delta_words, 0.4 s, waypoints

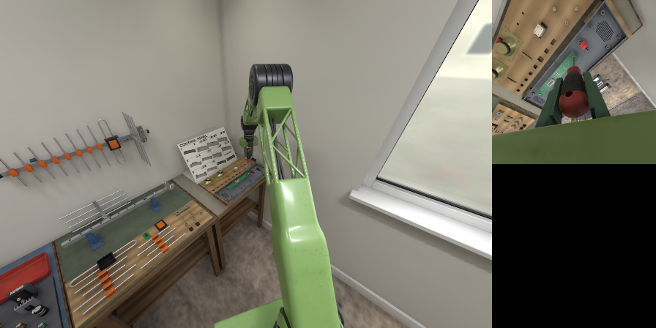R 19 592 963, 1 100 1, 96 -1 30, 32. Base. Camera 760, 0 56 83, 100 0 0

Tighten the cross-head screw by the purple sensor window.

R right 1 away 1 ccw 37 close 32 B500500500
